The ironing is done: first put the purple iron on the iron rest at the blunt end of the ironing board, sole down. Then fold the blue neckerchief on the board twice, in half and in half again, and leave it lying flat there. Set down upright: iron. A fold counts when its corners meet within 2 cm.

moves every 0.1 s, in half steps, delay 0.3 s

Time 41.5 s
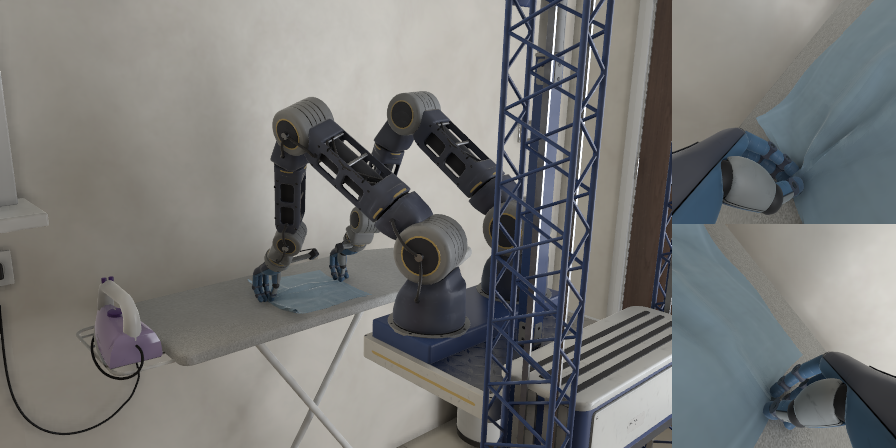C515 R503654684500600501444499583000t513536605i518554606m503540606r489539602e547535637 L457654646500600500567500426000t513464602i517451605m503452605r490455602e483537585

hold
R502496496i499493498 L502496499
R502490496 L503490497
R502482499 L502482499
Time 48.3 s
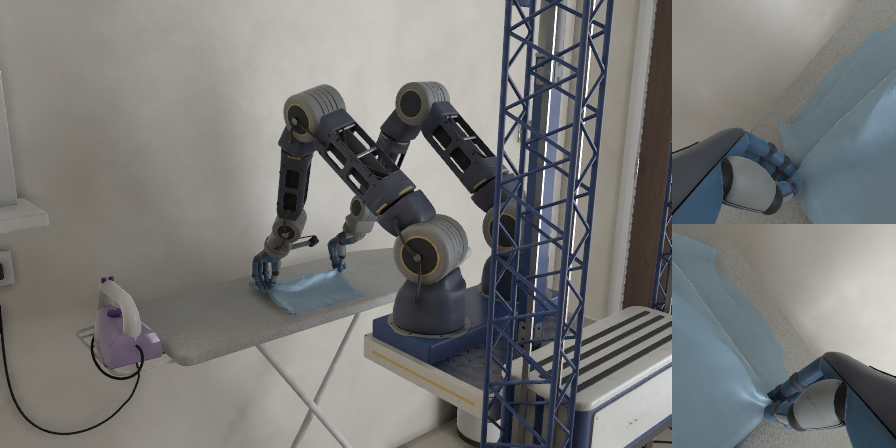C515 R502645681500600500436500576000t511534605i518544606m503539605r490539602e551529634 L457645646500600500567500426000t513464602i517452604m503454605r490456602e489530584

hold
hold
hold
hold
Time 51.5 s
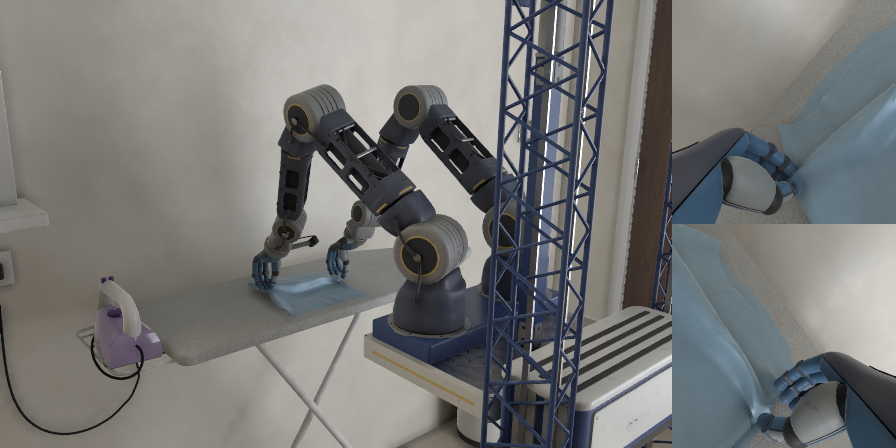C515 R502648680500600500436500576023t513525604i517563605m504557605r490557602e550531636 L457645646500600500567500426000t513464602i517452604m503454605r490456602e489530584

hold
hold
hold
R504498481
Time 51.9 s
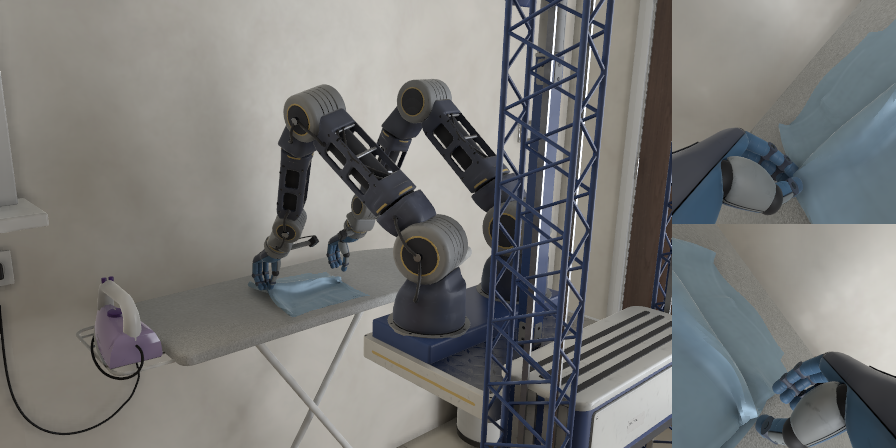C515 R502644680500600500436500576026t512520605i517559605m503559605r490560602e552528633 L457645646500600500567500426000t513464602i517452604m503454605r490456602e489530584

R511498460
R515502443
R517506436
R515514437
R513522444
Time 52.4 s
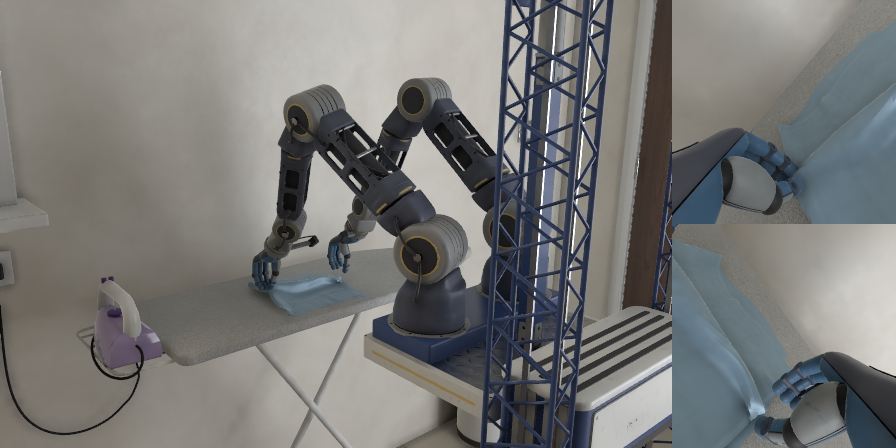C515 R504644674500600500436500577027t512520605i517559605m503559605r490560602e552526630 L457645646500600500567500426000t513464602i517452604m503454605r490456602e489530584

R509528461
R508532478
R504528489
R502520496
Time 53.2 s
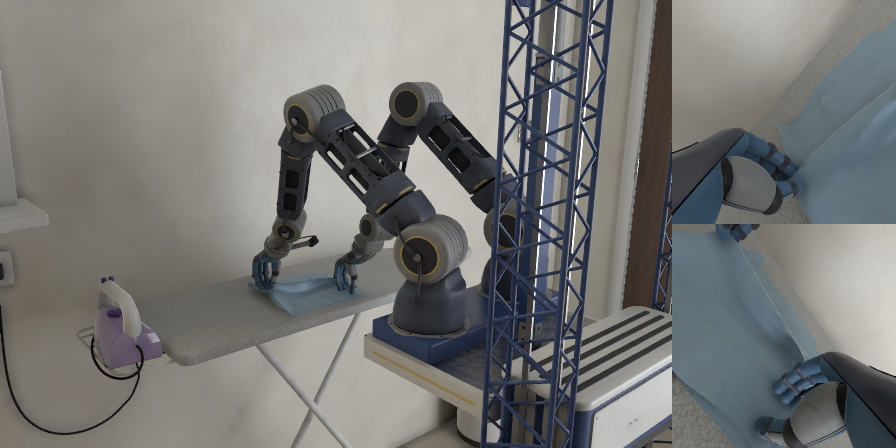C515 R507654660500600500436500577027t512520605i517559605m503559605r490560602e546529629 L457645646500600500567500426000t513464602i517452604m503454605r490456602e489530584

R507500484
R507500484
Rt501498500
R503498497
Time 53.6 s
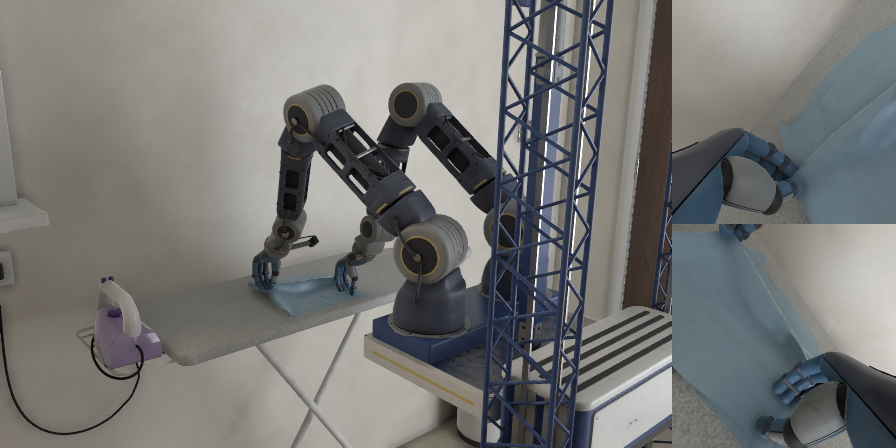C515 R507654658500600500436500577026t512521604i517559605m503559605r490560602e546529628 L457645646500600500567500426000t513464602i517452604m503454605r490456602e489530584

R500482503t501497500
R496462511i501499500
R486448533t500499500i500499500
R477446556t500501500
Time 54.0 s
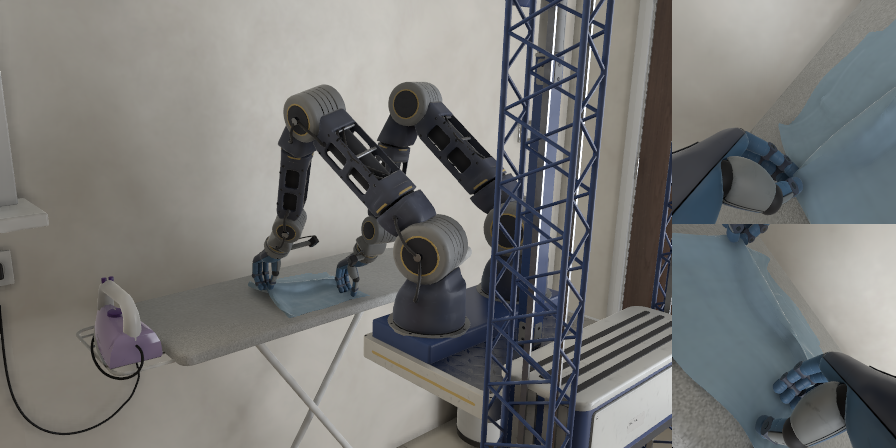C515 R508653657500600500436500576027t513520604i517560605m503559605r490560602e547528627 L457645646500600500567500426000t513464602i517452604m503454605r490456602e489530584

R469454575
R464466585
R461480588
R461490590
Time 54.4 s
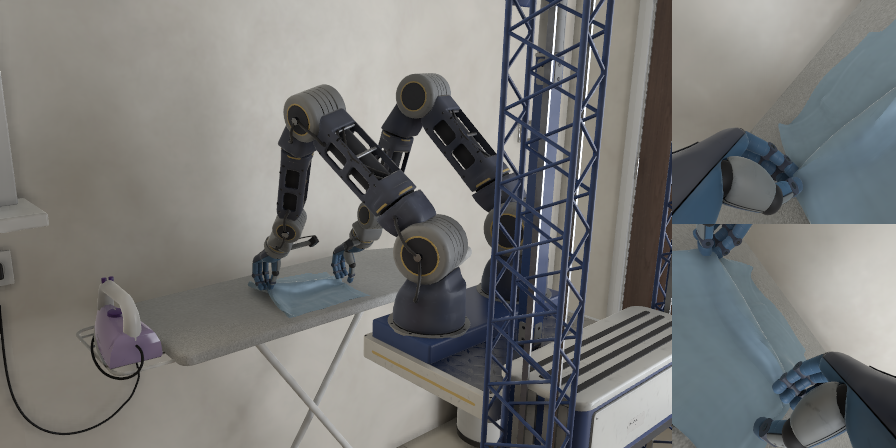C515 R505644664500600500436500576028t513518604i518559605m503559605r490560602e551524625 L457645646500600500567500426000t513464602i517452604m503454605r490456602e489530584

R461502590
R464512588
R470524573
R477532553
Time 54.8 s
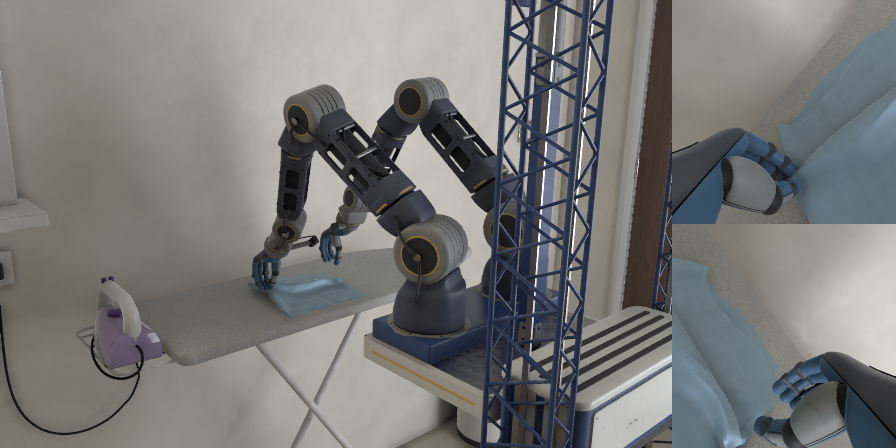C515 R496639684500600500436500576027t513519604i517559605m503559605r490560602e549528630 L457645646500600500567500426000t513464602i517452604m503454605r490456602e489530584

R486532530
R496528514
R498516504
hold
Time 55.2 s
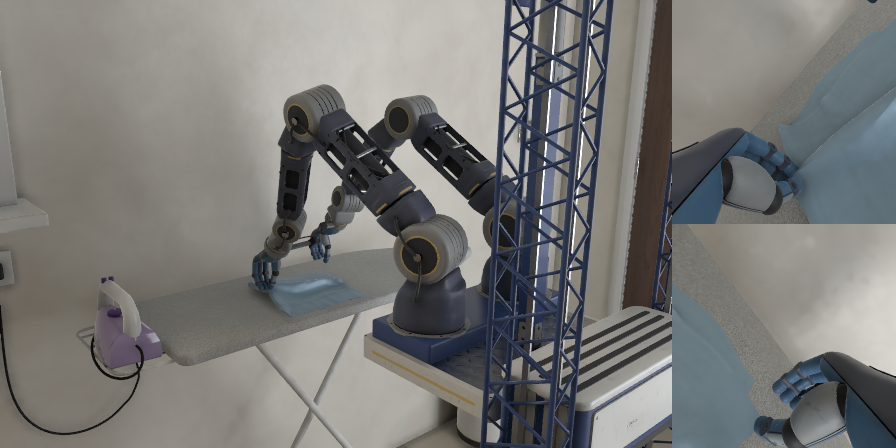C515 R489645700501600500436500576027t513519604i517559605m503559605r490560602e545539639 L457645646500600500567500426000t513464602i517452604m503454605r490456602e489530584

hold
hold
R503512497
R503526497
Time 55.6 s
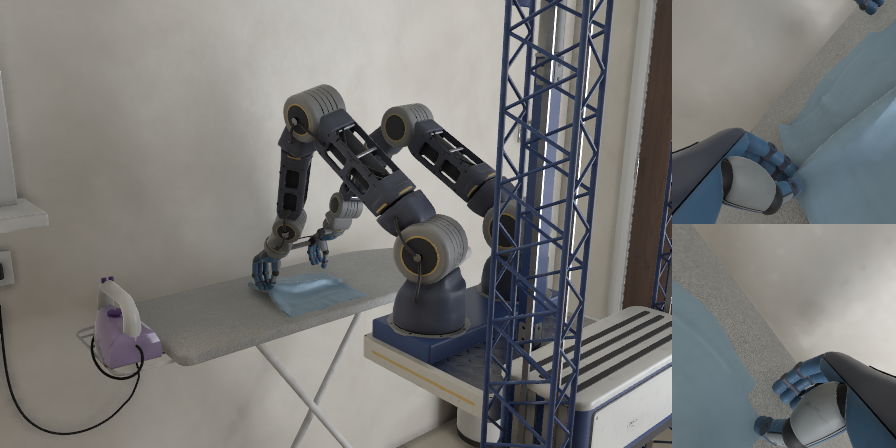C515 R488649702500600500436500576027t513519604i517559605m503559605r490560602e544543642 L457645646500600500567500426000t513464602i517452604m503454605r490456602e489530584

R502526499
R502514499
R502506499
R500502500t499500500
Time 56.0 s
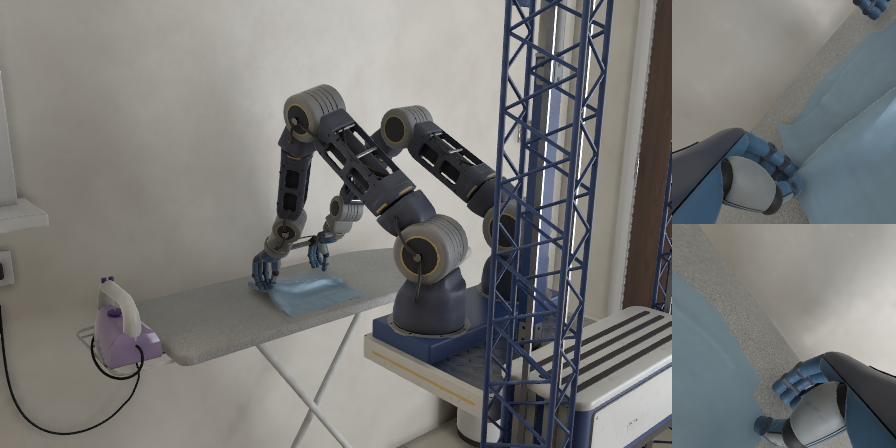C515 R488652702500600500436500576027t513519604i517559605m503559605r490560602e543544643 L457645646500600500567500426000t513464602i517452604m503454605r490456602e489530584

R491502505
R482500510
R479502512t500503500
R479502512
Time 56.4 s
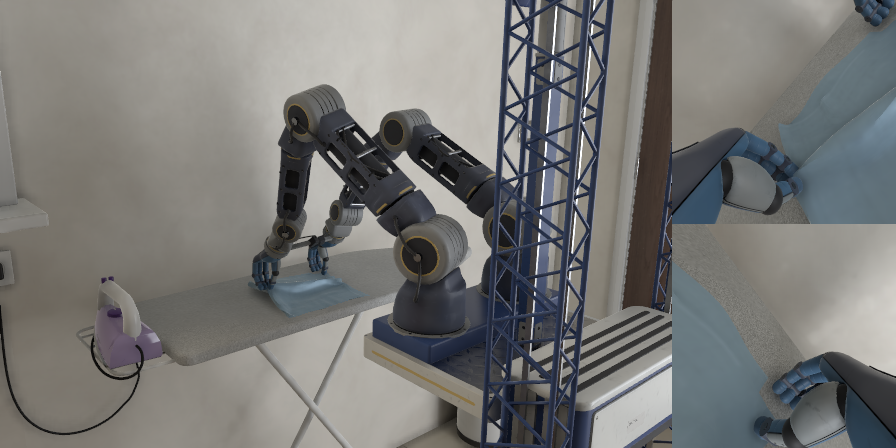C515 R488654702500600500436500576028t513518604i517559605m503559605r490560602e542546644 L457645646500600500567500426000t513464602i517452604m503454605r490456602e489530584

R482500510t501505500
R487502506
R494502502t502506499
R500498500
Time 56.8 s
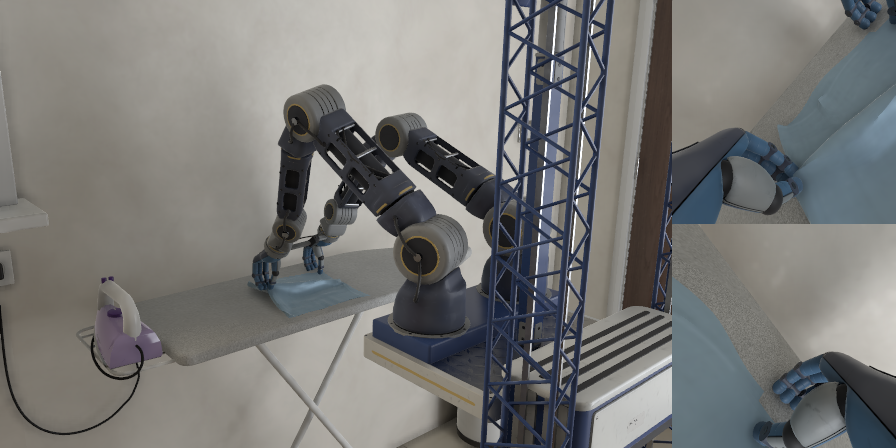C515 R483654705501600500436500576031t511516605i517559605m503559605r490560602e539550643 L457645646500600500567500426000t513464602i517452604m503454605r490456602e489530584

R502486496t503506499
R507472489501502502500t502497500i500506500m500507500r500506500
R519462476t500481500i500518500m500519500r500516500
R529460463500504500500t499469499i500525500m500529500r500526501
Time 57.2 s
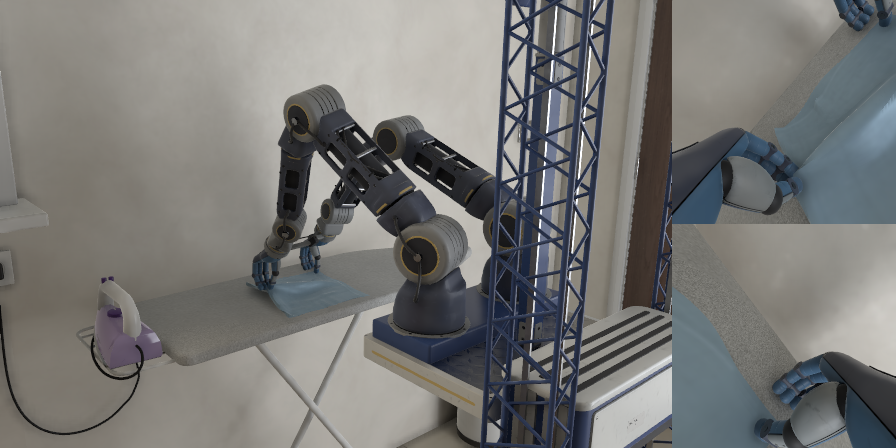C515 R482653706501600500436500576026t513521604i517559605m503559605r490560602e539550643 L457645646500600500567500426000t513464602i517452604m503454605r490456602e489530584

R538466449500506500500t499474499i500520500r500523500
R546474440500504500500i500513498r500514499
R551486433500504500500
R551494433500504500500
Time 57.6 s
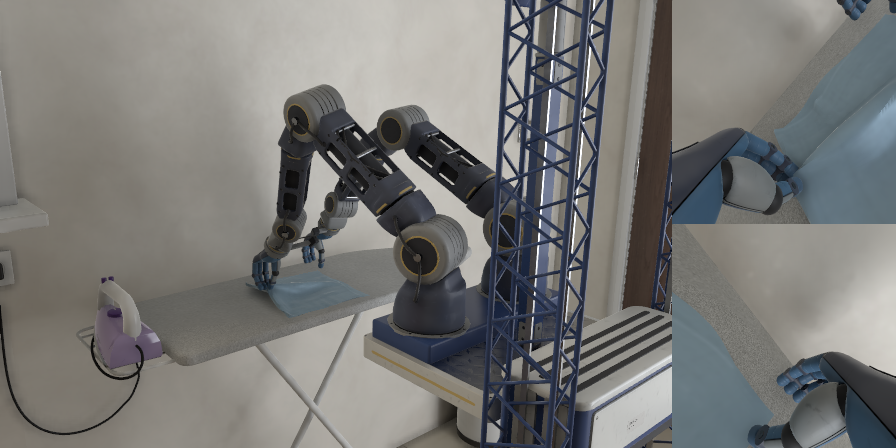C515 R486647701500600500437500578059t513505605i517576606m503577606r490576603e541542639 L457645646500600500567500426000t513464602i517452604m503454605r490456602e489530584

R546500440499504498500
R541504450499504498500
R530506461
R521506472500502500500
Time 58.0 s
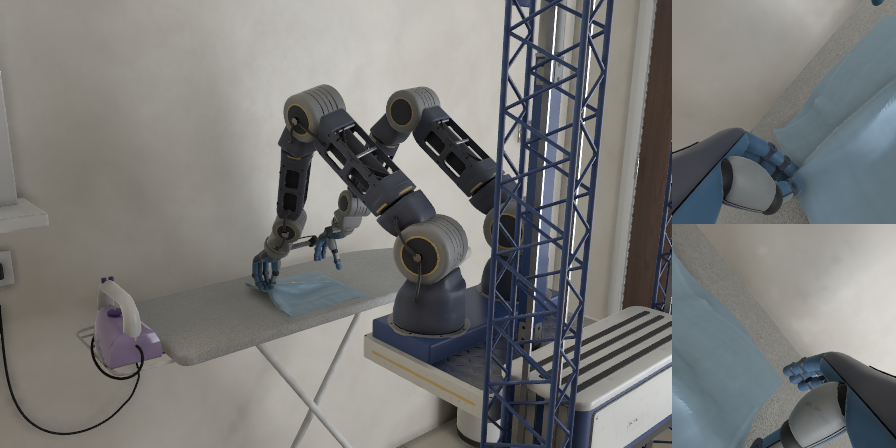C515 R496644687500600501440499580081t513490603i518589604m503589605r490590602e546531632 L457645646500600500567500426000t513464602i517452604m503454605r490456602e489530584

R511502485e507498505
R503500495e506500508
Re501502504
hold
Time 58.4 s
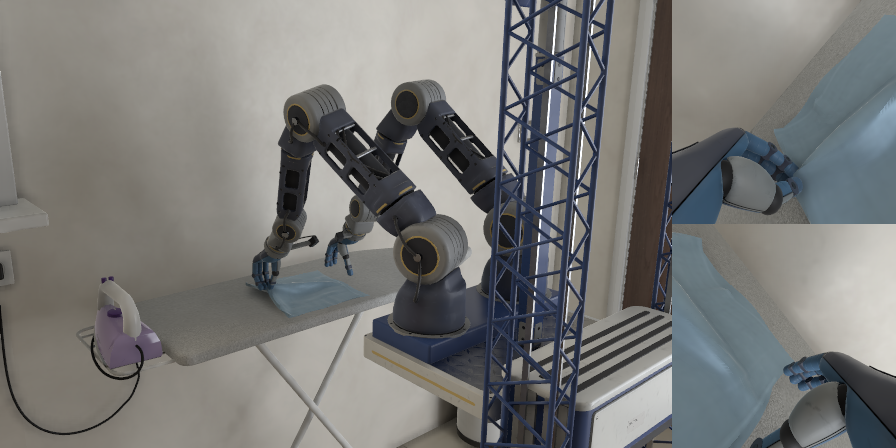C515 R503645678500600500442500581081t513490603i518589604m503589605r490590602e549528630 L457645646500600500567500426000t513464602i517452604m503454605r490456602e489530584

R500500500
R497510503502496499500
R492522506506492498500
R492526506507492496500
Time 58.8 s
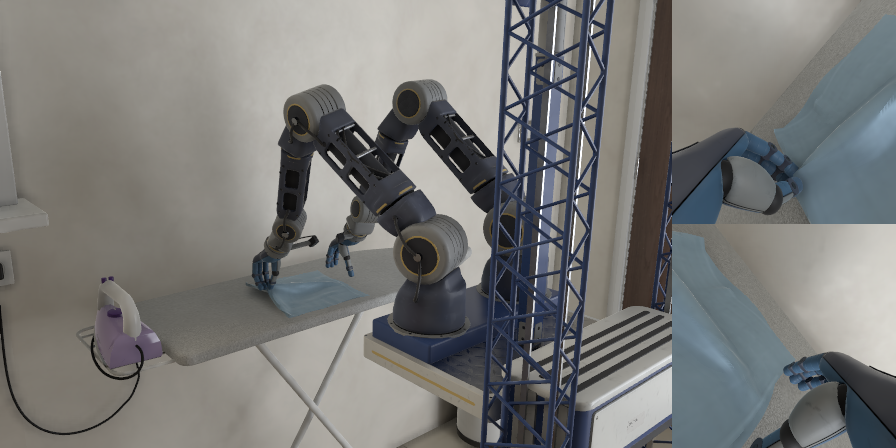C515 R503645678500600500442500581081t513490603i518589604m503589605r490590602e549528630 L457645646500600500567500426000t513464602i517452604m503454605r490456602e489530584

R495524504506494498500
R497520503504496499500
R498516501
R500512500
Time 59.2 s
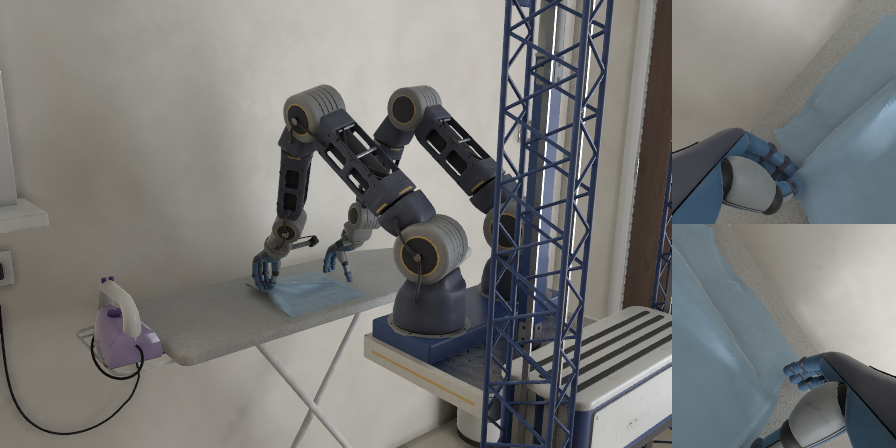C515 R501651680502600505437498578081t513490603i518589604m503589605r490590602e546533633 L457645646500600500567500426000t513464602i517452604m503454605r490456602e489530584

R502508499
R502504499
Rt500501500i500496501m500499500r500496500
R501500502t500503501i500498501m500498500r500498500
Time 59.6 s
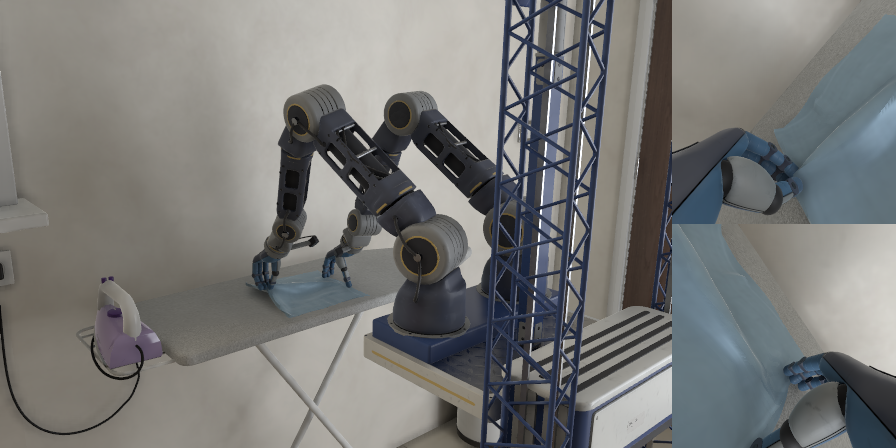C515 R501654680502600505437497577081t513490603i518589604m503589605r490590602e544535634 L457645646500600500567500426000t513464602i517452604m503454605r490456602e489530584

R500500503500498500500t500505501i500497501m500496500r500497500
R500500503500496500500t500509502i500495501m500498500r500494500
R500500503500496500500t500513503i500493501m500498501
R498500504500496500500t500516503i500491502m500497501r500495500
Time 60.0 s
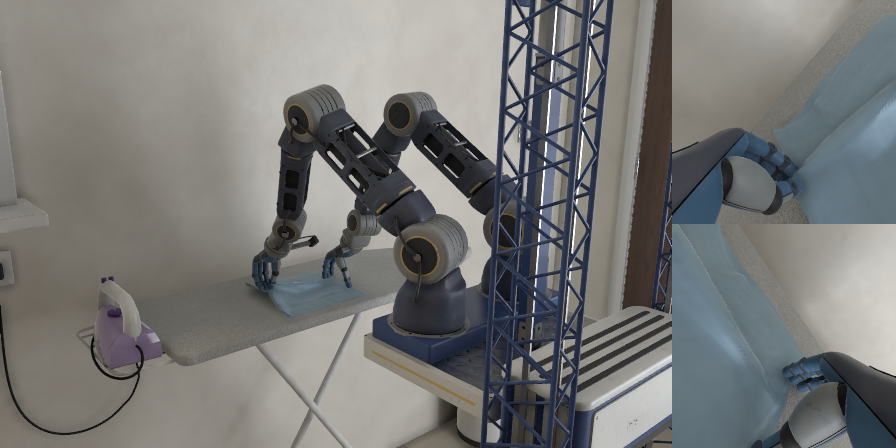C515 R501654681503600505437498577081t512489603i518587605m503588605r490587602e544535635 L457645646500600500567500426000t513464602i517452604m503454605r490456602e489530584

R498502504i500492501
R498502504501498502500
R500504503501496502500t501510501
R501504504m500499500r500499500
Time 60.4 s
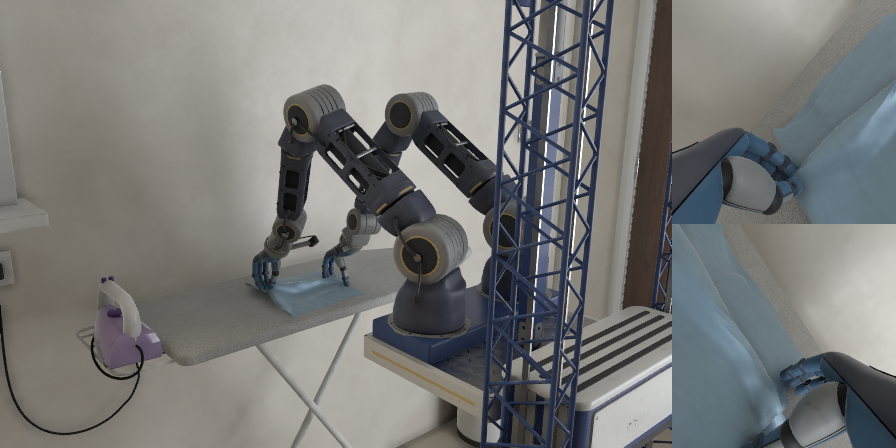C515 R500654682503600505434498575071t512499605i517579606m503584606r490580602e545535636 L457645646500600500567500426000t513464602i517452604m503454605r490456602e489530584

R500504506500496500500i500499500
R498504504501496502500i500499500m500499500
R498504504501496502500t500509500i500499500m500499500r500499500
R498504504
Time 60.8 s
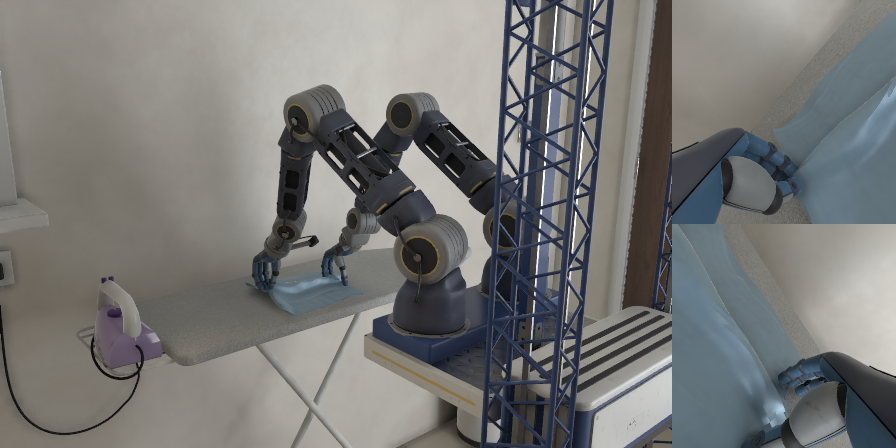C515 R499654683502600505433498574067t513500606i517576606m503583606r490579602e546535637 L457645646500600500567500426000t513464602i517452604m503454605r490456602e489530584

R498504507501498502500t500510500m500499500r500499500
Rt500509500i500499500m500498500r500498500
R501502502t500509500
R502496499t500509500i500499500m500498500r500498500
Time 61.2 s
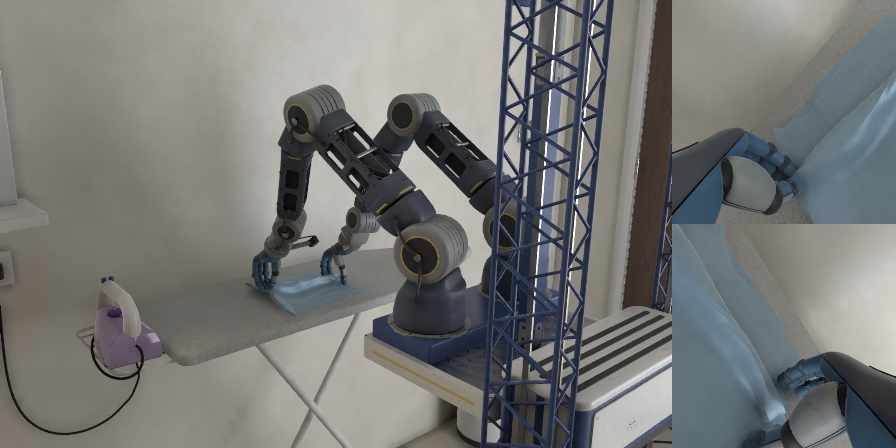C515 R499654684502600505431498572063t513502605i517573606m503582606r490578602e547536639 L457645646500600500567500426000t513464602i517452604m503454605r490456602e489530584

R502492499t501509500i500498500m500497500r500497500
R502492499t500507499i500497499m500496499r500496500
Rt500506499i500495499m500495499r500495500
Rt500507499i500494499m500494500r500493500
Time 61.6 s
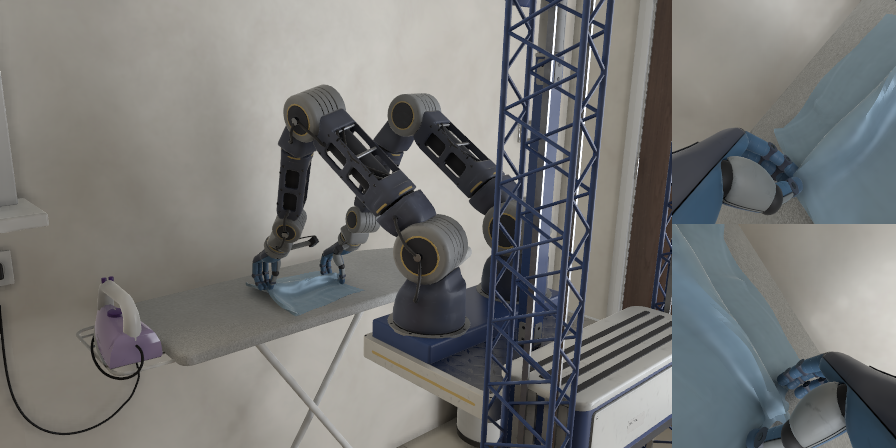C515 R498653684502600505431498572053t513511605i517572606m504580606r490576602e547536639 L457645646500600500567500426000t513464602i517452604m503454605r490456602e489530584

Rt500492500i500503500r499500500
Rr500502500
hold
Rr500501500
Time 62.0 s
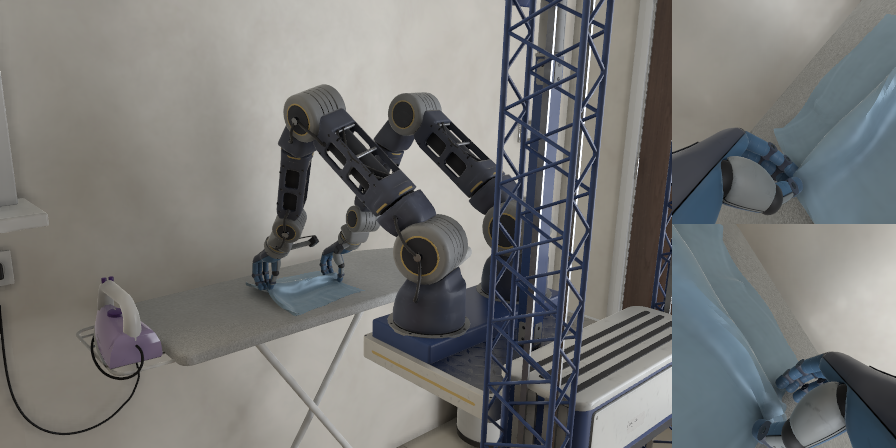C515 R498653684502600505431497572042t513516604i517567605m504573605r490570602e547535638 L457645646500600500567500426000t513464602i517452604m503454605r490456602e489530584

R500498497500502500500t500503500i500499500m500499500r500497500
R496498495498508501500t500508500i500496500m500498500
R493500495496512501500t500501500i501500500m500499500
R495500494496512501500t500505500i500497500m500497500
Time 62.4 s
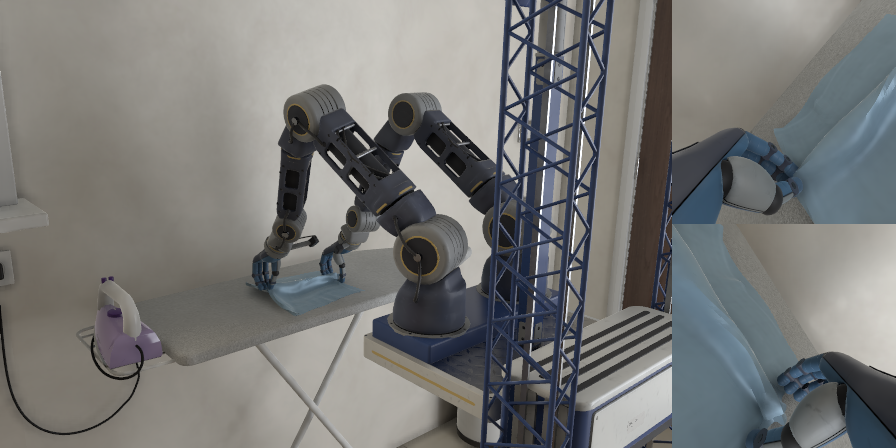C515 R498653684502600505431497572052t513508605i517572606m504572606r490572602e547535638 L457645646500600500567500426000t513464602i517452604m503454605r490456602e489530584

R499500496497508500500t500498500i500499500
hold
hold
hold
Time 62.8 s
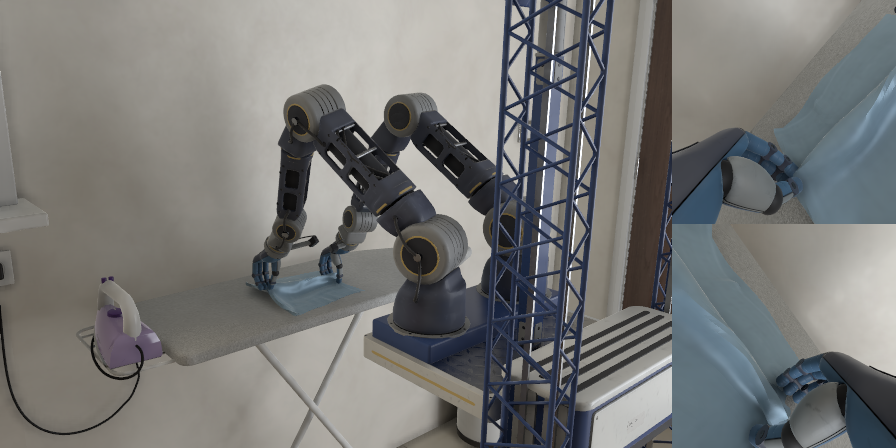C515 R497653683501600503437499578045t513512605i518569606m504570606r490570602e545536636 L457645646500600500567500426000t513464602i517452604m503454605r490456602e489530584

Rt500510500i500489500m500489500r500489500
Rt500504500i500498500m500498500r500493500
Rt500503500i500496500m500496500r500497500
Rt500504500i500495500m500495500r500496500
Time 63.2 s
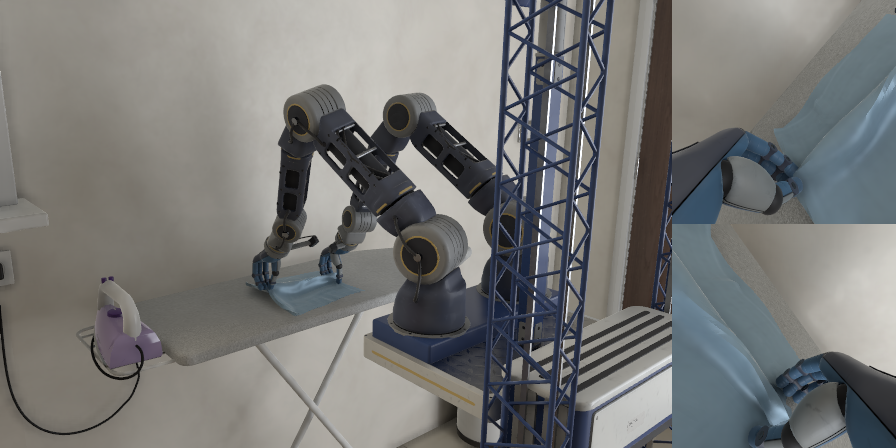C515 R497653683502600502437499578041t513512605i518566606m504566606r490567602e544536635 L457645646500600500567500426000t513464602i517452604m503454605r490456602e489530584

hold
Rt500505500
Rt500505499i500496499m500498499r500492500
Rt500509498i500493499m500496499r500492500
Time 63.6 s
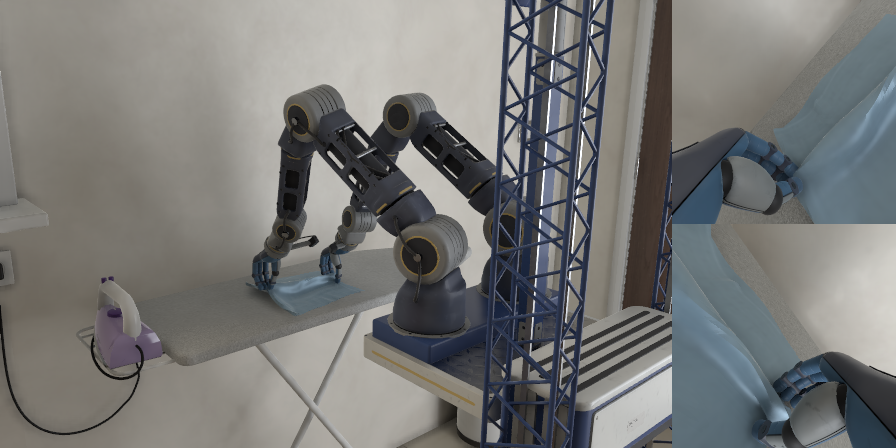C515 R497653683502600502437499578029t513518605i518559606m504559606r490560603e544536635 L457645646500600500567500426000t513464602i517452604m503454605r490456602e489530584

R502500499t500508498i500494499
R502504499t500504499i500497499
R502506499i500499500r500498500
Rt500498501r500498500
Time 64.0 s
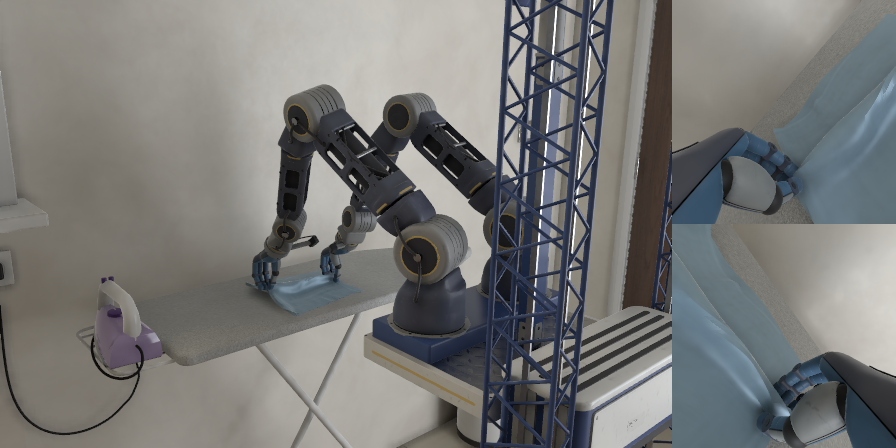C515 R497653683502600502437499578015t513526603i517552605m504555605r490552603e544536635 L457645646500600500567500426000t513464602i517452604m503454605r490456602e489530584

Ri500501501
Rt500500501i500499500m500499500r500498500
Rt500505499i500497499m500497500
Rt501508498i500495499m500496500
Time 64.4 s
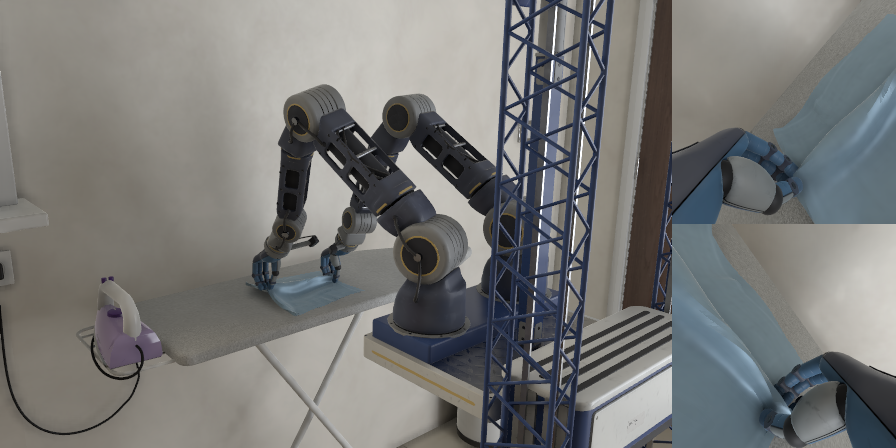C515 R497654683502600502437499578013t513527603i517551605m504554605r490549602e544536636 L457645646500600500567500426000t513464602i517452604m503454605r490456602e489530584

Rt501508498r500499500
R502500499i500496499m500497499r500498500
R502494499t500504499
R503486497498500501500t500504499i500496499m500498500r500498500
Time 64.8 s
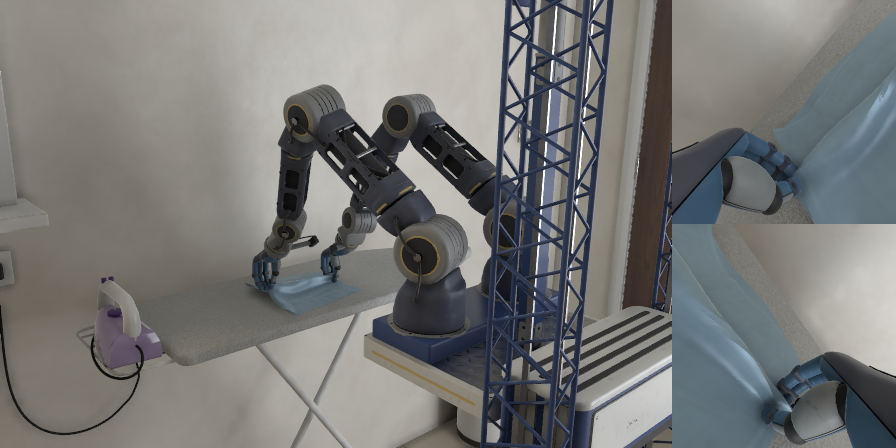C515 R497654683502600502437499578004t514533602i517548604m504551605r490548603e544536636 L457645646500600500567500426000t513464602i517452604m503454605r490456602e489530584

R505478496
R508474494498500501500m500498500r500498500
R512472490498500501500t500505499i500496499
R514474488497500503500
